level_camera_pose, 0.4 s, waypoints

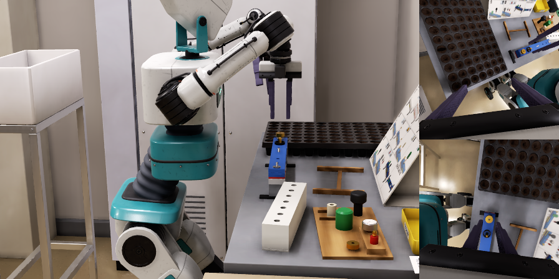R 209 447 1990, 0 100 0, 99 0 -14, 37. L 187 411 2290, 8 89 -44, -36 -39 -85, 128. Base. Camera 615, -1 25 97, 100 3 0
R552612747500600500599500486037 L547603823508589456464461415128 B500500500

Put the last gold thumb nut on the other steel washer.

L560608813498592462453465419128
